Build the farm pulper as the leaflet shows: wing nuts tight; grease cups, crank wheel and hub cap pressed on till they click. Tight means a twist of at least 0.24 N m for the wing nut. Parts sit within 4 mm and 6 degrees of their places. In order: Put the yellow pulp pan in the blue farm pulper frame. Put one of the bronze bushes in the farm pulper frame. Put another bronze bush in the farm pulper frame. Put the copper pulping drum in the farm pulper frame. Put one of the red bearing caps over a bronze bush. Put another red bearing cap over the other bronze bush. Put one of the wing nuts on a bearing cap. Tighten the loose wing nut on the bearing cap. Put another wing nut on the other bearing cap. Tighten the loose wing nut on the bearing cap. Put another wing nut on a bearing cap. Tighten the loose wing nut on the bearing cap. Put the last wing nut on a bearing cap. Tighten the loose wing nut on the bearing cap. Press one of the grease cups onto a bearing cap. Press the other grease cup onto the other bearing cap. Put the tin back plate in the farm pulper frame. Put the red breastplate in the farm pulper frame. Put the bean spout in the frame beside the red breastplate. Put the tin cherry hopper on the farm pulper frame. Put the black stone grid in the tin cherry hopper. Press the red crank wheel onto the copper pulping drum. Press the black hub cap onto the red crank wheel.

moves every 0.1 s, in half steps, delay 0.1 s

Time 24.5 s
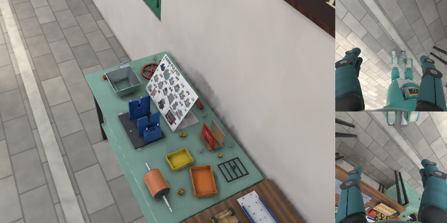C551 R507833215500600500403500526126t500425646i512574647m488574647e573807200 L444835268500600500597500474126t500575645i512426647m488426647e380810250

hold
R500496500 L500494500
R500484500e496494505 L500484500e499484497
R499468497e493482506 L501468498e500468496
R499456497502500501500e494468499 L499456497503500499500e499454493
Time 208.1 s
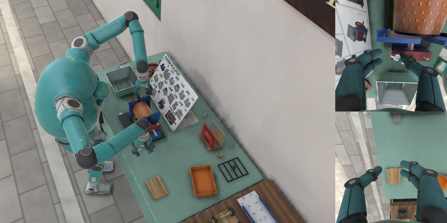C551 R480853464500600500589500545040t500471645i512528647m488528646e425785415 L475858573501600499411500454042t500531646i512472647m488472647e456765636

L515502531e490498517
L527502523t500498500
L534502511t500496499
L538502498t500494499
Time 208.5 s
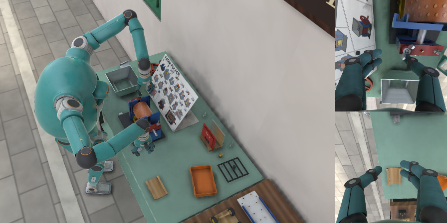C551 R480853464500600500589500545040t500471645i512528647m488528646e425785415 L479858579500600500411500454046t500535646i512472647m488472647e454765640

L534502482t500493499
L525500469t500494499
L509500465
L494498464t500498500
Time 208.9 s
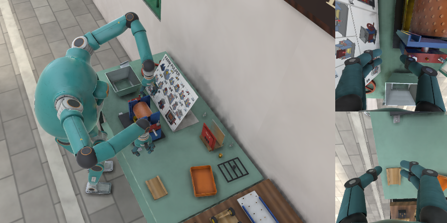C551 R481853464500600500589500545040t500471645i512528647m488528646e425785415 L484859575500600500411500454038t500527645i512472647m488472647e457767637

L483498470
L475500478t500502501
L471502491t500504501
L465502504t500505501
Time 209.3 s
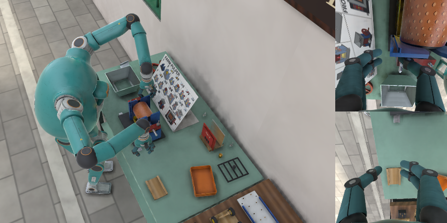C551 R481853464500600500589500545040t500471645i512528647m488528646e425785415 L481858570500600500411500454035t500524645i512472647m488472647e458766633

L469502519t500506501e488488517
L478500530e486488522
L490498537t500503500
L502500538
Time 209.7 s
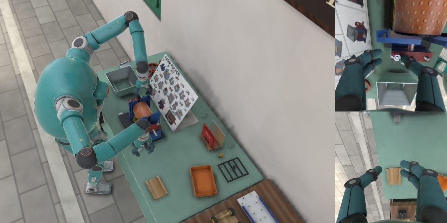C551 R480853464500600500589500545040t500471645i512528647m488528646e425786415 L475858573500600499411500454042t500531646i512472647m488472647e456764636

L516500533
L527500523t500497499
L533498510t500496499
L533498495t500494499
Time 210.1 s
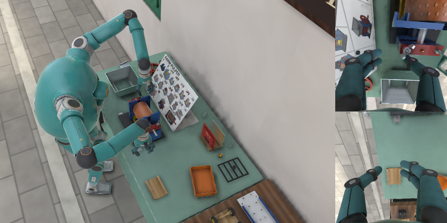C551 R480853464500600500589500545040t500471645i512528647m488528646e425786415 L479858579500600500411500454045t500534646i512472647m488472647e454765641

L530500483t500494499
L523500473t500494499
L510500467
L500500467t500498500
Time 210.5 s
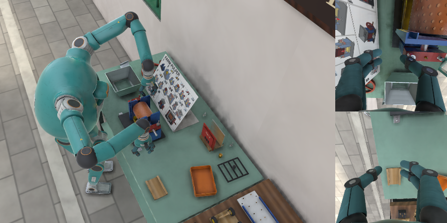C551 R481853464500600500589500545040t500471645i512528647m488528646e425786415 L483858576500600500411500454038t500527645i512472647m488472647e456766638

L488500473
L483500479t500502501
L480502487t500504501e500492489
L480502491t500506502e500492491
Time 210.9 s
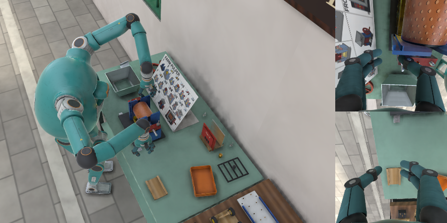C551 R481853464500600500589500545040t500471645i512528647m488528646e425786415 L481858571500600500411500454035t500524644i512472647m488472647e458766634

L483502494t500507502e499496497
Lt500507502e501498498
Lt500507501
hold
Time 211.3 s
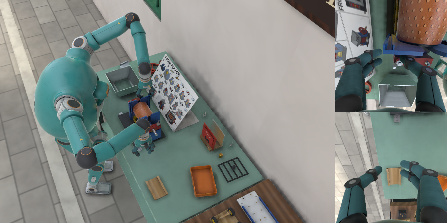C551 R481853464500600500589500545040t500471645i512528647m488528646e425786415 L479858570500600500411500454039t500528646i512472647m488472647e458765633

hold
L489500504
L481502509
L481502518t500501500
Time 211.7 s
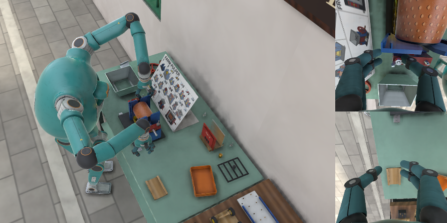C551 R481853464500600500589500545040t500471645i512528647m488528646e425786415 L477858570500600500411500454042t500531646i512472647m488472647e458765633

L489502526
L498500530
L506500531t500499500
L515500526t500497499
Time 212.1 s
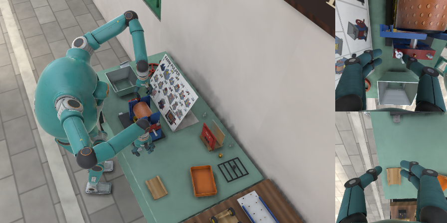C551 R480853464500600500589500545040t500471645i512528647m488528646e425786415 L476858575500600499411500454045t500534646i512472647m488472647e456764637

L520500520t500495499
L521500512t500494499
L521500507t500492499
L521500503t500490498
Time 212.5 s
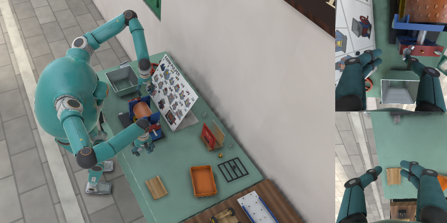C551 R480853464500600500589500545040t500471645i512528647m488528646e425786415 L478859578500600500411500454047t500536646i512472647m488472647e454765640

L520500500t500488498
Lt500486498
L515500500t500484497
Lt500483497
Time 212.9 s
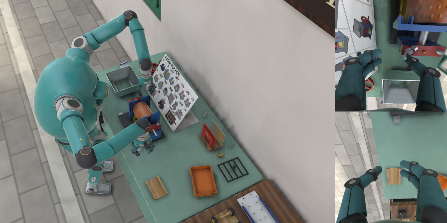C551 R480853464500600500589500545040t500471645i512528647m488528646e425786415 L479859578499600500411499455048t500537646i512472647m488472647e455766640

Lt500481497
Lt500480496
Lt500480496
Lt500480495
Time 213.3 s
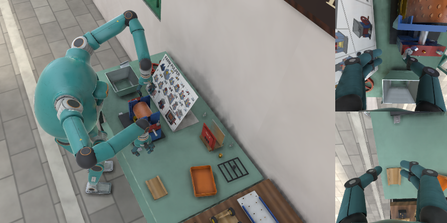C551 R480853464500600500589500545040t500471645i512528647m488528646e425786415 L479859578499600500411499455045t500534646i512472647m488472647e455766640

L513500501t500480495
L500500500t500480495
L495492502t500481495
L499472502
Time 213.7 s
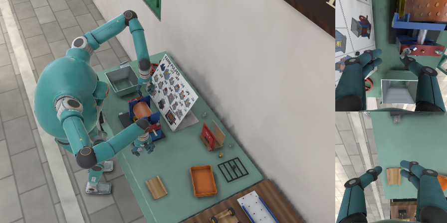C551 R480853464500600500589500545040t500471645i512528647m488528646e425786415 L477859578499600500411499455037t500526645i512472647m488472647e455766640

L504454500e484470502
L503448497t500497499
L500456511t500511503
L498466539t500514504
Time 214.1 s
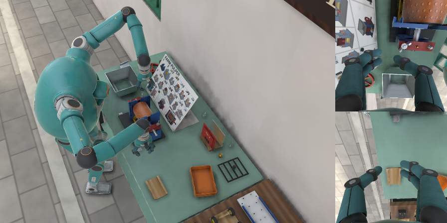C551 R481853464500600500589500545040t500471645i512528647m488528646e425785415 L478850579501600500411500454025t500514641i512472647m488472647e452761641

L498476567t500513503
L495496599
L494512620e435518582
L492518630e425518580
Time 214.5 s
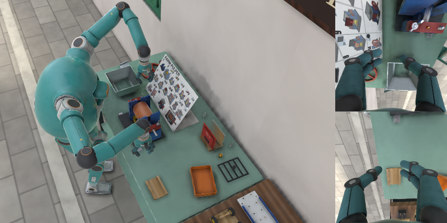C551 R481853464500600500589500545040t500471645i512528647m488528646e425785415 L477847596501600499411500454039t500528645i512472647m488472647e443760653

L493520628e424522571
L493524624e429526560
L494526611e437524548
L499520594e450518534
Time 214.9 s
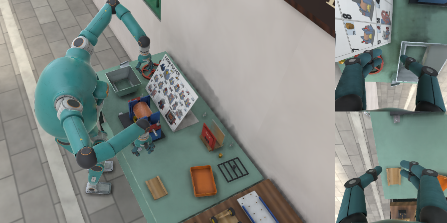C551 R480853464500600500589500545040t500471645i512528647m488528646e425785415 L476851623500600499411500454040t500528645i512472647m488472647e427765669

L502512569
L502506534
hold
hold
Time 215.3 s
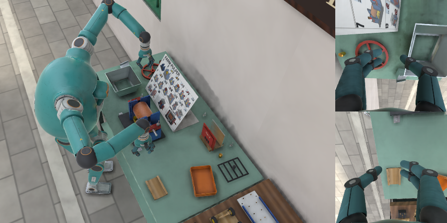C551 R480853464500600500589500545040t500471645i512528647m488528646e425785415 L476854635500600499411500454040t500529645i512472647m488472647e419768675

hold
L500500500
hold
B500498501
B501496505
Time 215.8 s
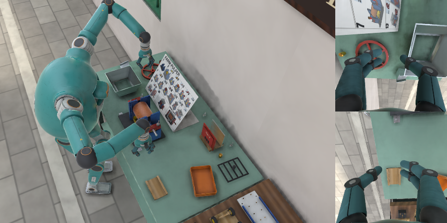C551 R480853464500600500589500545040t500471645i512528647m488528646e425786415 L476854635500600500411500454040t500529645i512472647m488472647e419768675

B501493509
B502490512
B502486516
B503483520
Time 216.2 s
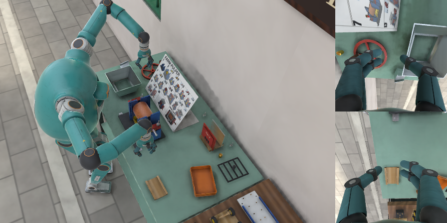C551 R483853464500600500588500548040t500471645i512528647m488528646e429786413 L474854634500600500413500451040t500529645i512472647m488472647e417768673

B504480524
B504478527
B504475530
B505473533
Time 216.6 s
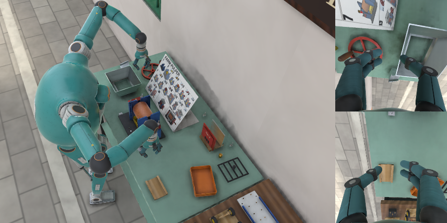C551 R491853463500600500584500554040t500471645i512528647m488528646e440786409 L470854632500600500416500445040t500529645i512472647m488472647e410768667

B506470536
B506468538
B507466541
B507465543
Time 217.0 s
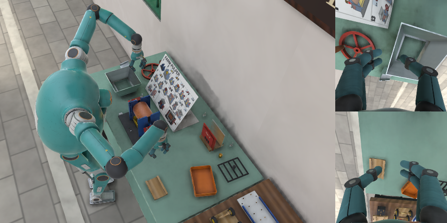C551 R503853463500600500578500563040t500471645i512528647m488528646e457786403 L463854629500600500423500436040t500529645i512472647m488472647e400768657

B508463545
B508462546
B508462547
B508461547
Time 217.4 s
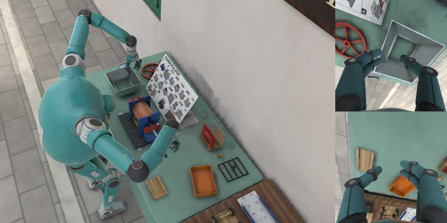C551 R517853465500600500568500573040t500471645i512528647m488528646e480786400 L455854623501600500432500426040t500529645i512472647m488472647e389768644

B508461547
B508461548
B508461548
B507461547
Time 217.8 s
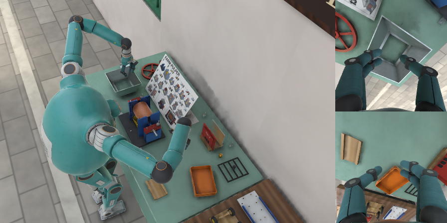C551 R532853469500600500557500582040t500471645i512528647m488528646e504786399 L448854617501600500444500417040t500529645i512472647m488472647e379768628

B507462545
B507463545
B507465543
B507466541
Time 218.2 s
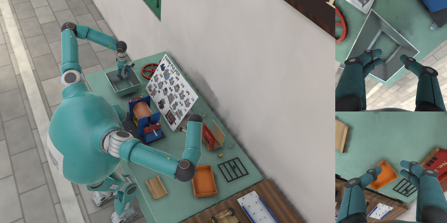C551 R545853474500600500546500589040t500471645i512528647m488528646e527786401 L442854609501600500455500410040t500529645i512472647m488472647e372768610

B507467539
B506469537
B505472535
B505475531
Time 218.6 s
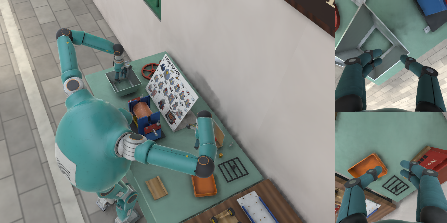C551 R556853481500600500535500594040t500471645i512528647m488528646e547786406 L438854603500600500466500406040t500529645i512472647m488472647e368768595

B504477528
B504480525
B503483521
B503485517
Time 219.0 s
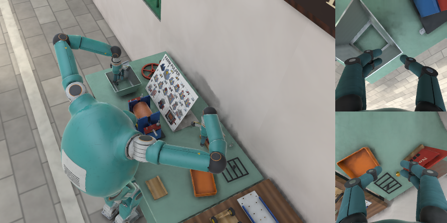C551 R563853486500600500527500596040t500471645i512528647m488528646e561786411 L435854598500600500474500403040t500529645i512472647m488472647e366768584

B502488514
B501492510
B500495506
hold
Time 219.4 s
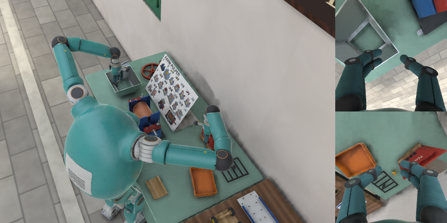C551 R566853488500600500524500597040t500471645i512528647m488528646e568786414 L434854596500600500478500403040t500529645i512472647m488472647e366768578

hold
hold
hold
hold
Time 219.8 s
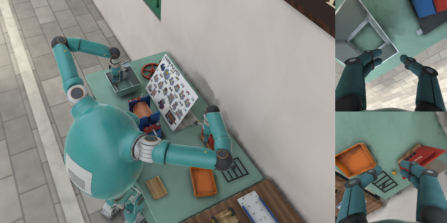C551 R566853488500600500523500597040t500471645i512528647m488528646e568786414 L434854596500600500478500403040t500529645i512472647m488472647e366768578

R525474513500486500500t500505500i500495500m500496500
R551446527500470500500
R565430531500458500500i500495500m500496500
R567426526500452500500t500504500i500496500m500496500
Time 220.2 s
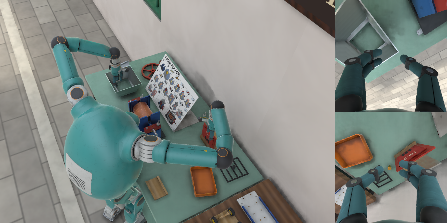C551 R573845492500600500509500600033t500475645i512524647m488525646e569785417 L434854595500600500478500403040t500529645i512472647m488472647e366768578

R566424523500448500500m500498500
R562426523500446500500t500510497i500492498m500493498
R561428525501444498500t500502500i500498500m500499500
R560428527501446498500t500508498i500494499m500494499
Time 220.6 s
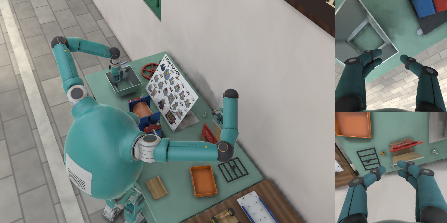C551 R587829497499600500471499596022t500481644i512519646m488521646e570784424 L434854595500600500478500403040t500529645i512472647m488472647e366768578

R563428522499446497500t500496502i500503501m500501501
R565424516499446497500t500496501
R569424518501448498500e490460566
R570428520500454500500e481446577
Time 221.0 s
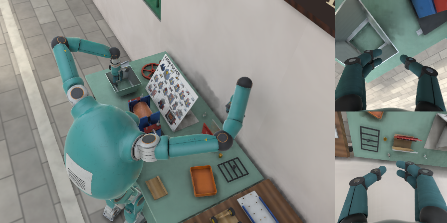C551 R601813501499600500436499577023t500480645i512520646m488520646e570780436 L434854595500600500478500403040t500529645i512472647m488472647e366768578

R561454521499468497500e479456572
R547492517499484497500e484480554
R531536509499494497500
R514572504
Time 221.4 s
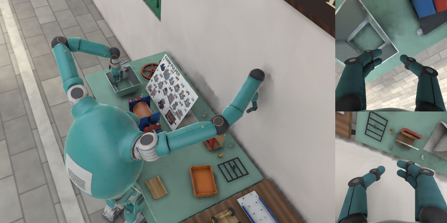C551 R613807505499600500422499562026t500478645i512521647m488521646e567772451 L433854596500600500478500403040t500529645i512472647m488472647e366768578

R504588500
R499592497
R498594499
R499596502
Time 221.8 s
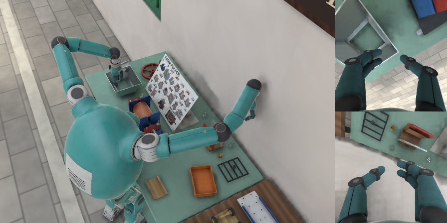C551 R614825505500600499422500562026t500478645i512521647m488521646e569780447 L434854595500600500478500403040t500529645i512472647m488472647e366768578

R501596503
R503594503
R501594503
R497594501
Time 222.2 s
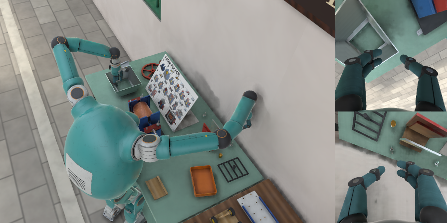C551 R614846505500600499422500562026t500478645i512521647m488521646e571789445 L434854595500600500478500403040t500529645i512472647m488472647e366768578

R498592499
R503588499
R503590499
R503588499e497536507
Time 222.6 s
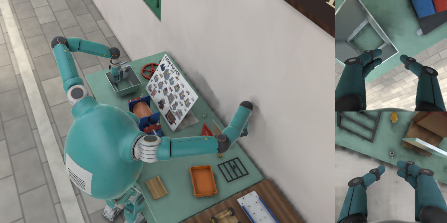C551 R614866505500600499422500562026t500478645i512521647m488521646e571799445 L434854595500600500478500403040t500529645i512472647m488472647e366768578

R501572498e497528507
R498550499e496522505
R498528499
R500510500
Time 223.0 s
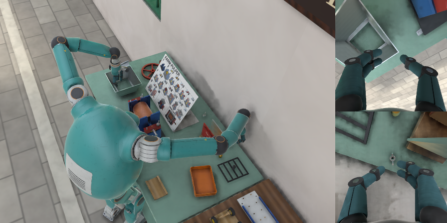C551 R614880505500600500422500562026t500478645i512521647m488521646e571805446 L434854595501600500478500403040t500529645i512472647m488472647e366768578

hold
hold
R490526498
R482550496
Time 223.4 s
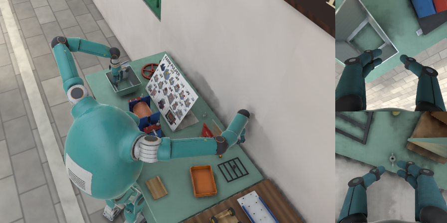C551 R614881505500600500422500562026t500478645i512521647m488521646e570806447 L434854595500600500478500403040t500529645i512472647m488472647e366768578

R486550496
R496530498503500499500
R500522500
R500522500
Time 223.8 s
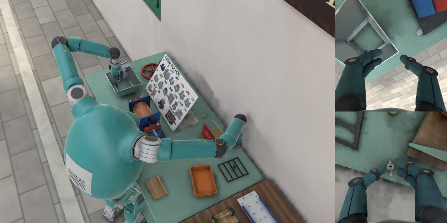C551 R611890504500600500422500562026t500478645i512521647m488521646e570810446 L434854595500600500478500403040t500529645i512472647m488472647e366768578

R500514500
R500504500
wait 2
Rt500504500i500495500m500496500
hold
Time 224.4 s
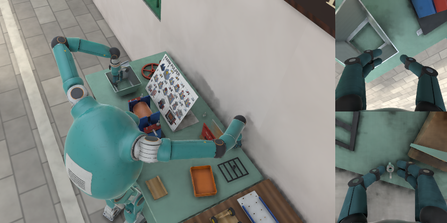C551 R611892505500600501422500562026t500478645i512521646m488521646e570812446 L434854595500600500478500403040t500528645i512472647m488472647e366768578

Rm500496500
Rt500504500i500495500m500496500
Rt500504500i500495500m500496500
Rt500504500m500496500
